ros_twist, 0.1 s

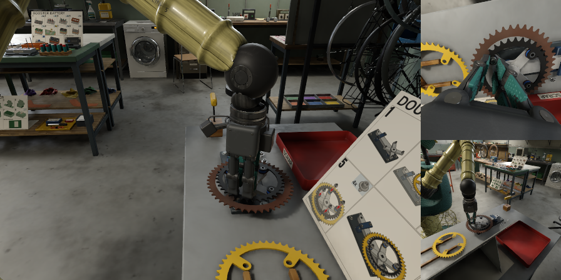R 485 -535 965, 0 0 -100, 98 19 0, 17. Base. Camera 75 -714 1312, 74 47 -48, 53 -85 0

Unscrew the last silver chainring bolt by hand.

twist: {linear: {x: -0.030, y: 0.007, z: -0.009}, angular: {x: -0.04, y: -0.06, z: -1.75}}
gripper: {position: 0.017}
cmd_vel: {linear: {x: 0.000, y: 0.000}, angular: {z: 0.00}}
